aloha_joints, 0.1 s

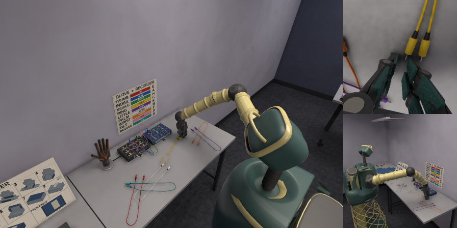R joints 115 35 27 86 -75 -55 -61, 828 -434 24, 2 -26 -97, 99 13 -1, 20. Torso joints 655. Base. Camera -9 565 1152, 58 -58 -58, -70 -72 3
[2.005, 0.617, 0.472, 1.497, -1.314, -0.955, -1.056, 0.18, 0.655, 0.000, 0.000, 0.000]

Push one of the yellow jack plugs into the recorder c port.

[2.001, 0.617, 0.472, 1.495, -1.313, -0.953, -1.057, 0.18, 0.654, 0.000, 0.000, 0.000]
